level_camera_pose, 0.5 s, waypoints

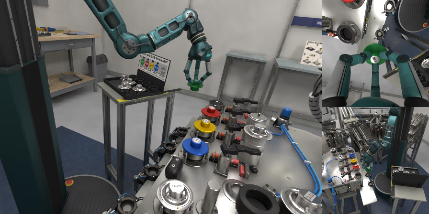R 175 235 782, 4 100 1, -77 2 64, 22, tips 0 -20 151, 17 10 151, -16 9 151. Base. Camera 338, 4 43 90, 100 -10 0
R544559446504600501423502564022t500500500i500500500m500500500 B500500500

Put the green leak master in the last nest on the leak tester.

R564561432512599501440506580008t500518491i477487486m522487487 B499500500
